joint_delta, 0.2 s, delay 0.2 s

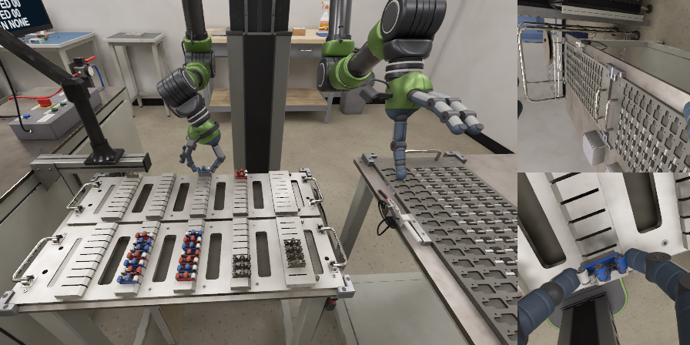R joints 2 -17 117 32 -91 105, 371 -191 70, 0 -12 -99, -24 -96 12, 59, tips 0 -27 145, 12 25 150, -12 74 147. L joints 0 14 113 0 -105 0, 671 221 303, 88 0 -47, -47 0 -88, 126, tips 0 75 145, 12 -74 147, -12 -74 147. Torso joints 694. Base. Camera 987 -71 512, -79 6 -61, 6 100 2

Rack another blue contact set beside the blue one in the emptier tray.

R499500483499516495485t500502500i500496499m500500500 Li500500500m500500500 B500500500
